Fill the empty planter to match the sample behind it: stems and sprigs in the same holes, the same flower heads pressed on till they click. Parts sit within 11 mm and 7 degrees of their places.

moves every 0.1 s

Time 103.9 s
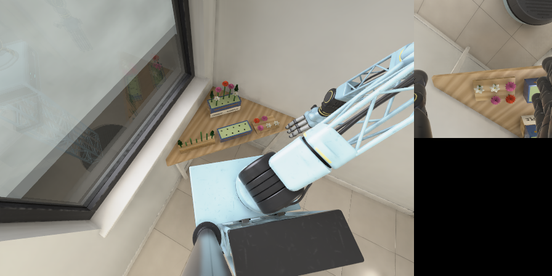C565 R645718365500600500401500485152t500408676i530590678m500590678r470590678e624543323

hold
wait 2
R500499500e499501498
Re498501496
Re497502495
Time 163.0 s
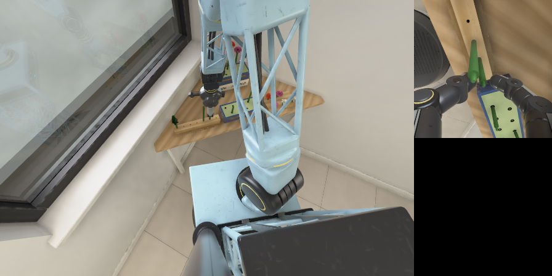C565 R504686380500600509502491600018t500479676i530625657m500520678r470625657e510514322

Rt500506500m500496500
Rt500506500m500496500
Rt500506500m500496500
Rt500501499m500499499
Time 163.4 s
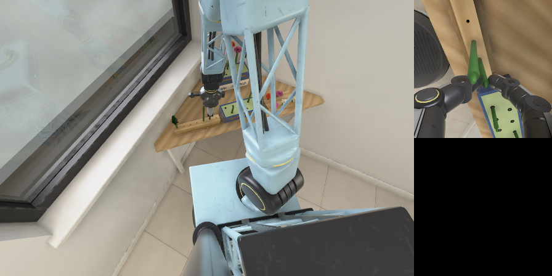C565 R504686380500600509502491600008t500486676i530625657m500517678r470625657e510514322

Rt500511494i500497503m500482492r500496503
Rt500521489i500493506m500466482r500493506
Rt500529483i500493506m500457473r500492506
R500496500t500528484i500492506m500458474r500492506
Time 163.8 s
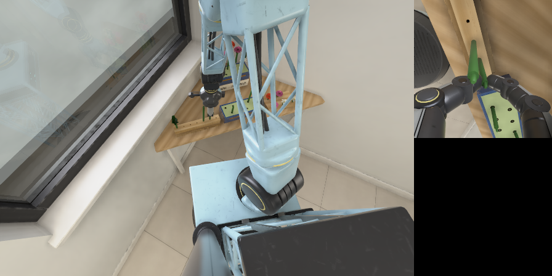C565 R504686380500600509502491600003t500487675i530619662m500514677r470619662e510514322

R500491500i500492506r500492506
R500485500i500492506r500492505
R500481500t500527485i500492505r500492505
R502479501500501500500i500492505r500492505
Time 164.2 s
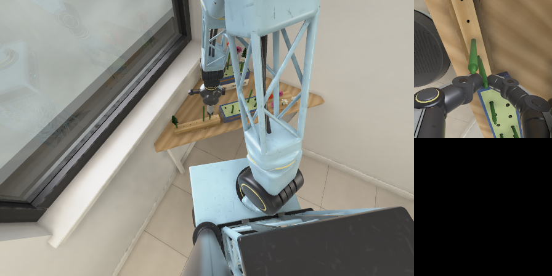C565 R504681380500600509502491600003t500488675i530610669m500514677r470609668e512511317

R505480503500502500500i500493504r500492504
R515483509500504500500i500492504r500492504
R526487516500507500500r500493504
R536491523500510500500i500494503
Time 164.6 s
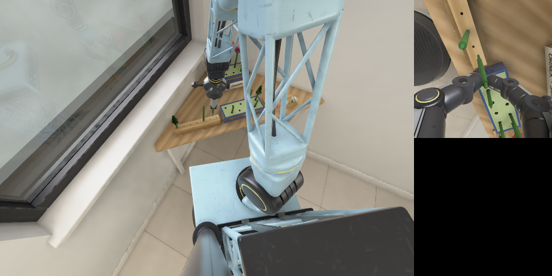C565 R510673384500600509508491599003t500488675i530600674m500514677r470600673e517509313

R540494525500512500500i500494503r500496503
R542496527500513499500
R542498526500513499500
R539499525500511500500
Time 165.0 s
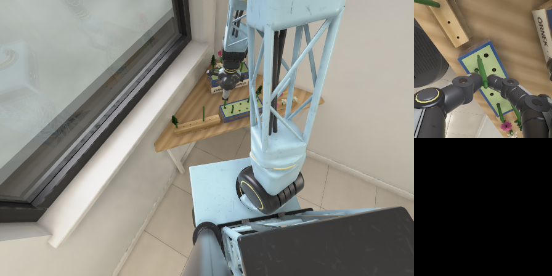C565 R527671395502600509526491596003t500488675i530595676m500514677r470596676e520510319

R535499522500509500500
R526501516500506500500e500506513
R517502511501504499500e498505510
R508502505
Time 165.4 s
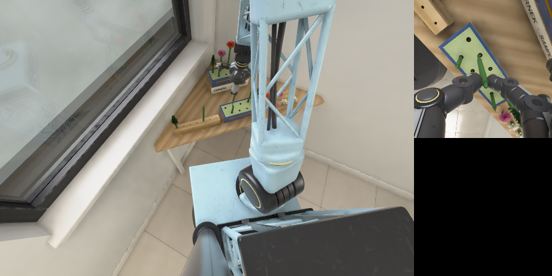C565 R539672402503600508536491593003t500488675i530595676m500514677r470596676e522513325

hold
hold
hold
hold
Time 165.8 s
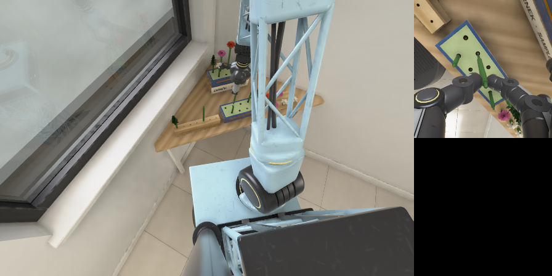C565 R540672402504600509536490593003t500488675i530595676m500514677r470596676e522513326

R501500500
R501502500
R501504500
R500505500
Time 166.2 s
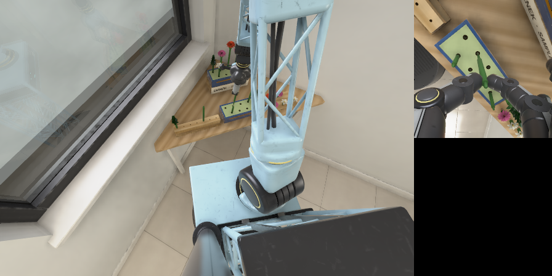C565 R540673402504600509536490593003t500488675i530595676m500514677r470596676e522513326

R500505500
R500506499
R501506499
R500506500
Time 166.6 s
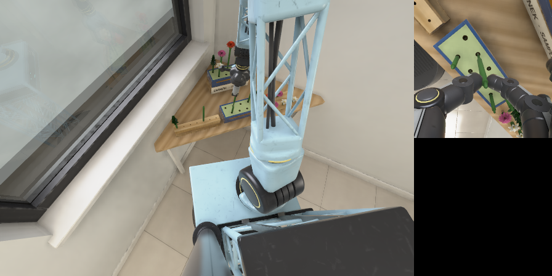C565 R540676402504600509536490593003t500488675i530595676m500514677r470596676e522514328

R500506500
R500506500
R500505500
R500505500
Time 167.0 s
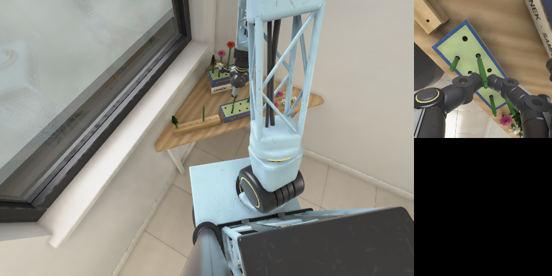C565 R540678402504600509536490593003t500488675i530595676m500514677r470596676e521515330

R500506500
R500506499
R500506499
R500506500
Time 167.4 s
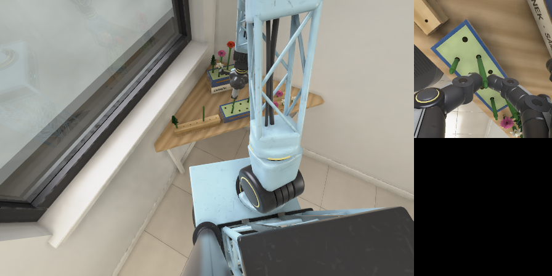C565 R540681402504600509536490593003t500488675i530595676m500514677r470596676e521516332

R500506500t500518491m500471485r500499500
R500505500t500504498m500492497r500499500
R501505500t500499500m500500501r500501500
R501506500m500501500r500501500
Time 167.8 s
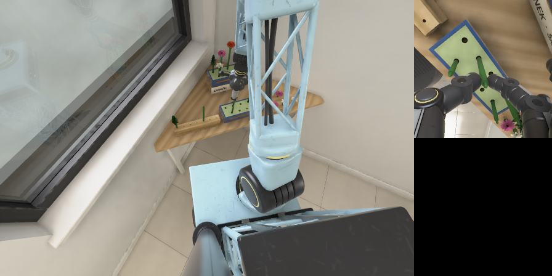C565 R540683402504600509536490593007t500486675i530595676m500516678r470596676e521517334

R500505500t500500499
Rt500500499m500500499
Rt500497500m500502499
Rt500489501i500512494m500508500r500512494
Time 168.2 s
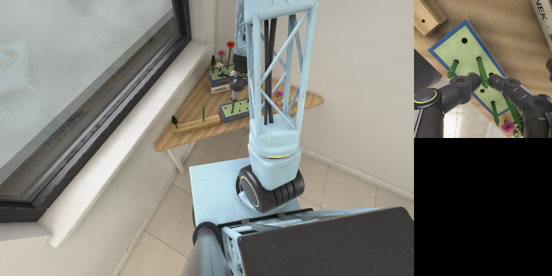C565 R540684402504600509536490593009t500485675i530595676m500517677r470596676e521518335

Rt500487501i500519490m500509500r500520488
Rt500491501i500519489m500506501r500520487
Rt500497500i500513491m500501500r500515489
R500497500t500497500m500502500r500510491
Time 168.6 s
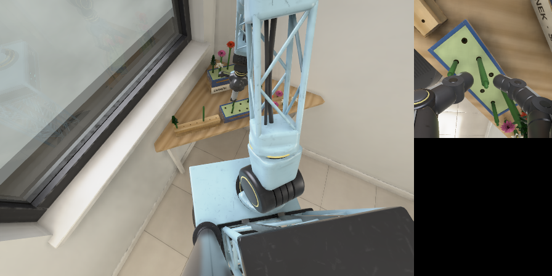C565 R540684402504600509536490593027t500474676i530616664m500525678r470619662e521518335

R500491500t500494500i500505496m500505500r500507494
R500485500t500493500i500505496m500506500
R500480500i500505496
R494479500i500505495
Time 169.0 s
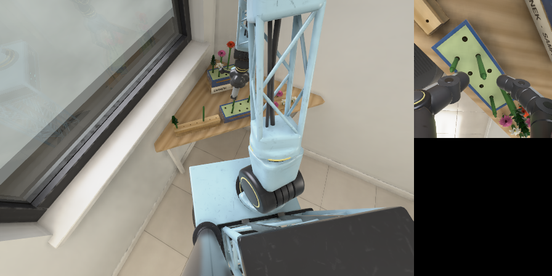C565 R540678402503600509536490593038t500468676i530621661m500530678r470624657e522515331

R482481500499501500500
R470485499499502500500i500503497
R458489496499503500500
R452491492499504500500
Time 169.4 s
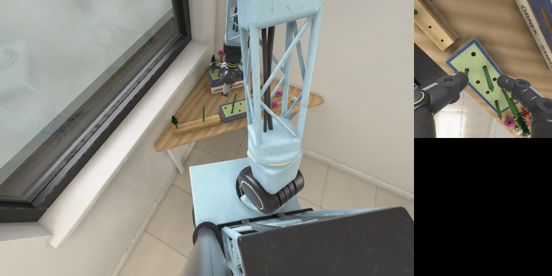C565 R526671401503600508539491592040t500467676i530625657m500531678r470624657e516513323

R450492488499504501500
R451494486499504501500
R451495483499504501500
R451495482499504500500
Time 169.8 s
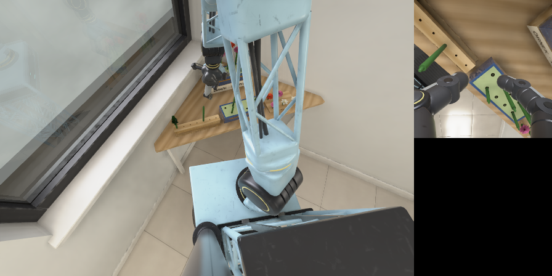C565 R507669396503600507544492589040t500467676i530625657m500531678r470624657e508512316

R452496480499504501500e480500481
R453496479499504501500e482501482
R453497478499505501500
R454498477499505501500
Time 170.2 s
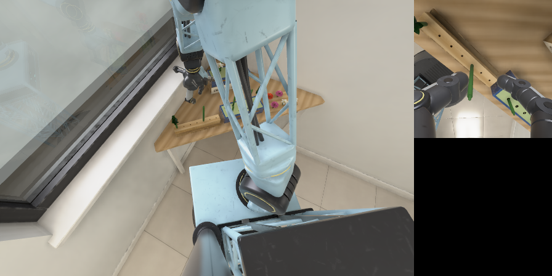C565 R485667386503600506551494586040t500467676i530625657m500531678r470624657e501512308

R455499475498504501500
R455501473498504501500
R456502472499504501500
R460505471499503501500
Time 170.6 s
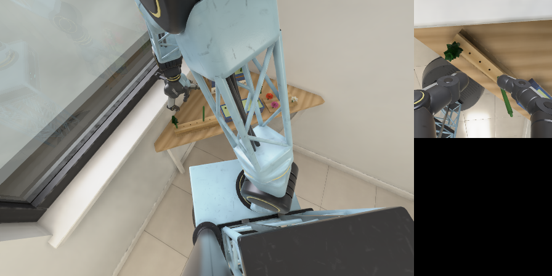C565 R468667377503600504556495583040t500467676i530625657m500531678r470624657e494513301

R466508471499503501500
R474512476
R485514484500501501500
R494512492500501501500
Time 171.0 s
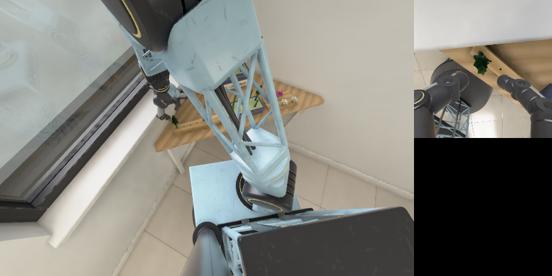C565 R456673366502600503559496581040t500467676i530625657m500531678r470624657e489514298

R499506497
hold
hold
R500505502
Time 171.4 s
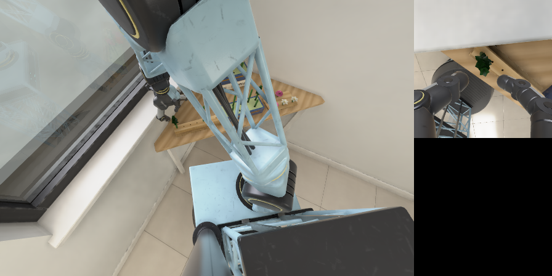C565 R456674366502600503559496581040t500467676i530625657m500531678r470624657e488515298

R500512503
R500517503
R500518501t500502500m500499500
R500514500500500500500t500505500m500496500
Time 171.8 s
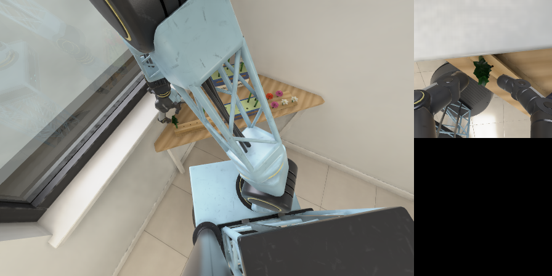C565 R456680367502600503559496581040t500467676i530625657m500531678r470624657e484518302

R500509499
R501505500t500505500m500496500
R501503500t500505500m500496500
Rt500505500m500496500
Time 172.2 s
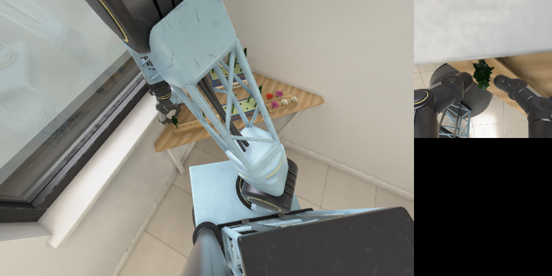C565 R456683367502600503559496581029t500473676i530625657m500526678r470624657e482519304

Rt500505500m500496500
Rt500505500m500496500
R500500500t500504500m500496500
Rt500504500m500496500
Rt500501500m500500501
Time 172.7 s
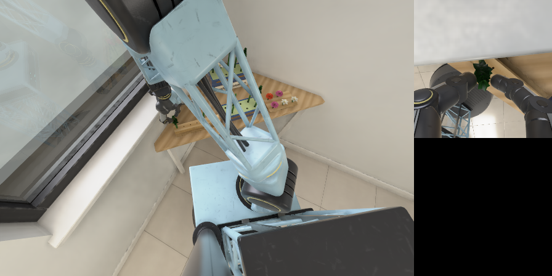C565 R456683367502600503559496581019t500479676i530625657m500521678r470624657e482519304

Rt500510496i500496503m500484494r500498502
Rt500521490i500493506m500467484r500494505
R500499500t500529485i500493506m500457475r500493506
R500495500i500492506m500459476r500492506
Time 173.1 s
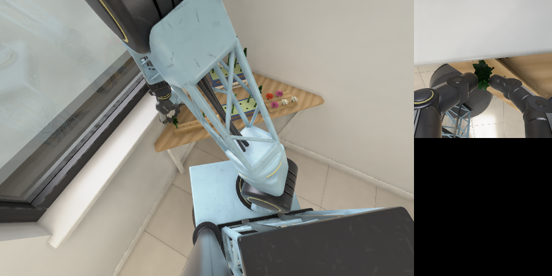C565 R456683367502600503559496581014t500481675i530619661m500519677r470620661e482519303

R500490500t500529486i500492506m500458476r500492506
R500484500i500492505r500492506
R501480501t500528486i500492505r500492505
R503480503i500492505r500492505e509493490
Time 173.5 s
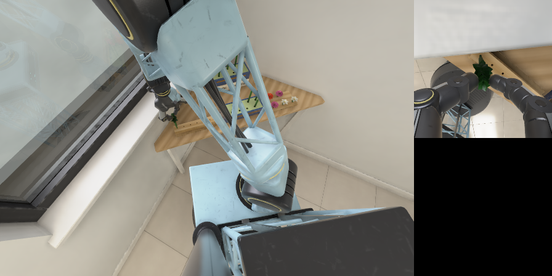C565 R456678367502600503559496581014t500481675i530611667m500519677r470612668e486516300

R506482508i500492505r500492505
R516486518i500492505r500492505
R527489527500499500500i500491504
R537492531500498500500
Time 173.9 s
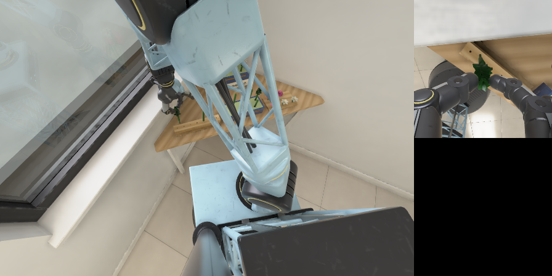C565 R462670374502600503559496581014t500481675i530600674m500519677r470601674e491514301

R541494531i500495502r500499500
R544496529500498499500
R546497527
R548497525500498500500r500497501
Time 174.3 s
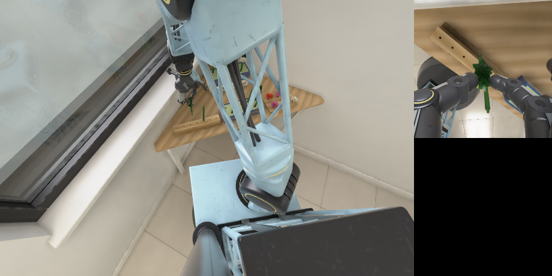C565 R481668386502600503556496583014t500481675i530595676m500519677r470599674e498513308

R549498523
R550498521500498500500
R550499518r500497501
R550499516500499499500
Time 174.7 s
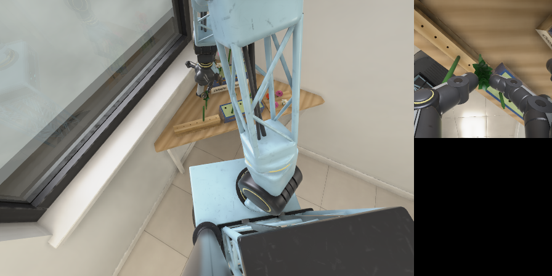C565 R502668395501600503554497584014t500481675i530595676m500519677r470596676e506512315

R551500514500499499500e514500512
R548500511501498499500e514500510
R544501506e515499508
R534501502e512499506
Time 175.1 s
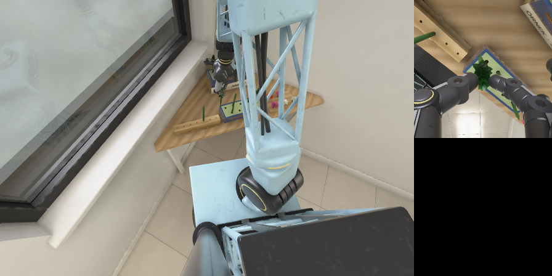C565 R522668399502600503552496585014t500482675i530595676m500519677r470594676e513512320

R523502499500500500500e508499504
R510501498
R503500499
R500500500500500499500
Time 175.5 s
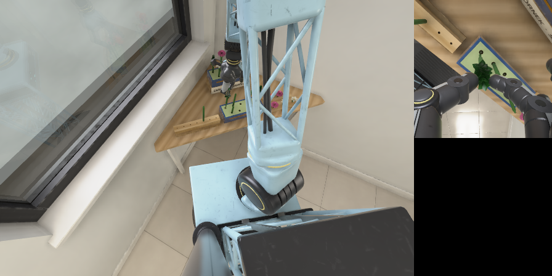C565 R528668399501600503552496585014t500482675i530595676m500519677r470594676e516512321

hold
hold
R500502501
R500504502
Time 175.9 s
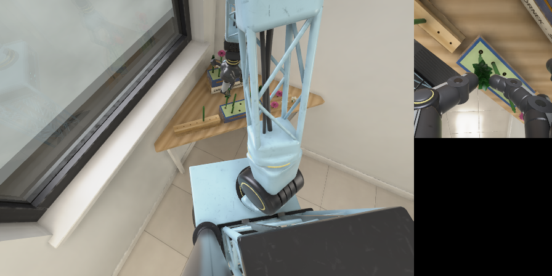C565 R528669399502600503552496585014t500482675i530595676m500519677r470594676e515512321

R500505502
R500505501
R500505501
R500506501
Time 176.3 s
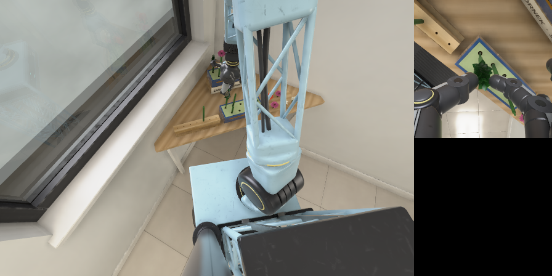C565 R528671399502600503552496585014t500482675i530595676m500519677r470594676e514514324

R500506500
R500506500
R501505500
R501505500
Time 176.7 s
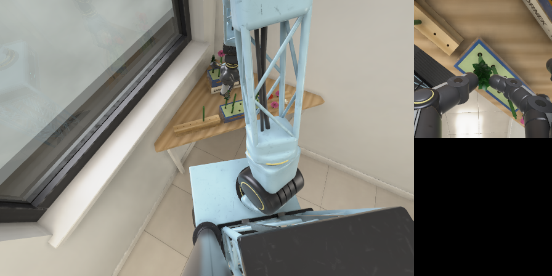C565 R528674400502600503552496585014t500482675i530595676m500519677r470594676e514515325

R500506499
R500506500
R500506500
R500505500
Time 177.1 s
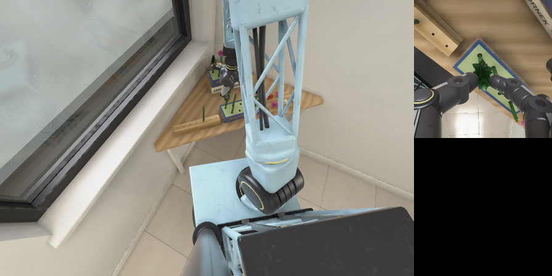C565 R528676399502600503552496585014t500482675i530595676m500519677r470594676e514516327

R500505500
R500506500t500522490m500465482
R500506500t500509497m500486495
R500506500t500499500m500500501
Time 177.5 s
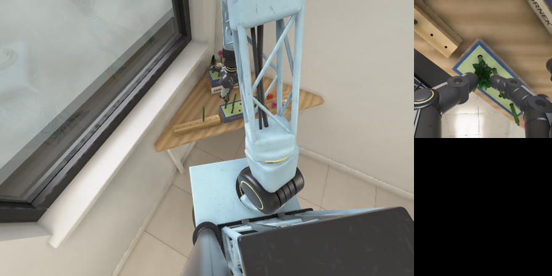C565 R528679399502600503552496585015t500481675i530595676m500519677r470594676e513517329

R500505500m500501500
R500505500
Rt500500499m500500499
R500502500t500498499m500501499
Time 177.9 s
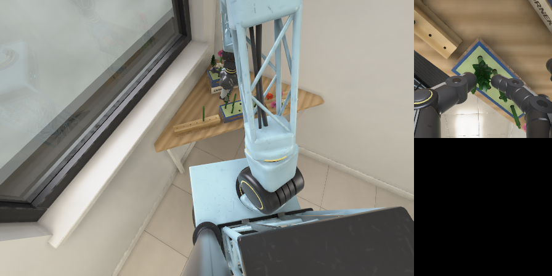C565 R528680399502600503552496585019t500479675i530595676m500522678r470594676e513518331

Rt500492500i500509496m500506500r500509496
Rt500487501i500516491m500510500r500519490
Ri500517490r500520489
Rt500494501i500516489m500504501r500516489
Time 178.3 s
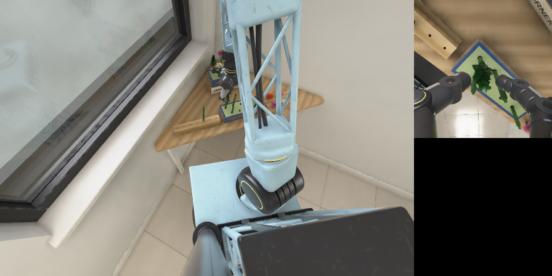C565 R528681399502600503552496585037t500469675i530608669m500530677r470611668e513518331

R500498500i500512492r500511491
R500492500i500509494r500505496
R500485500i500507495r500506495
R500478499i500504496
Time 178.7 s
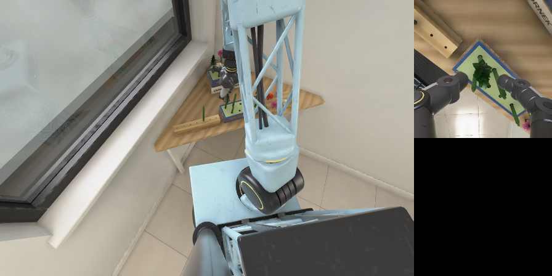C565 R528677399502600503552496585040t500467676i530622659m500531678r470619662e513516328

R497475497500502500500r500505496
R486475490500506500500i500502498r500505496
R475477482501511499500t500502500m500497500r500505496
R468480477501514499500t500505500m500494500e498488466
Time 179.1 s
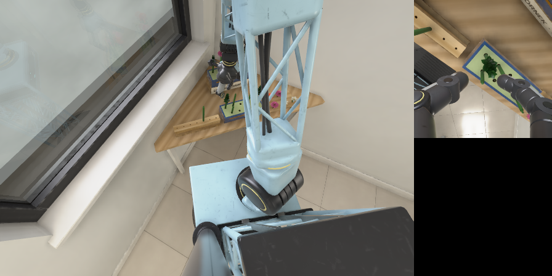C565 R522667395503600504559495580040t500467676i530625656m500530678r470623658e513511317

R465484475501515499500e506488470
R465488475501516498500t500505500m500495500e509490475
R464490475501517498500t500502500i500499501m500496499e504492477
R464496474501517499500t500508498i500495505m500487496r500496503
